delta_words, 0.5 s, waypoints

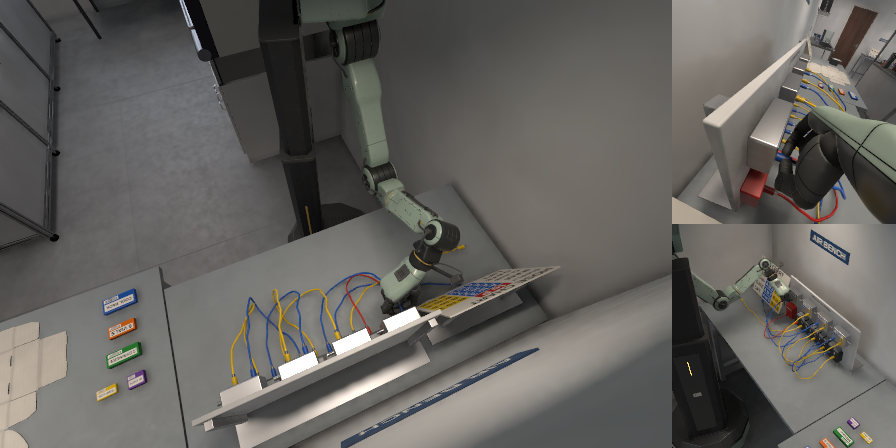R 174 920 228, 14 94 -30, -94 4 -34, 0, tips 20 45 128, 24 70 131, 8 54 75, -13 52 67. Base. Camera 1968, -1 87 48, 100 1 0

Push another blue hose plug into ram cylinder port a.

R up 1 away 3 tipaway 0t503511494i503488493m500500500r500500500 B500500500
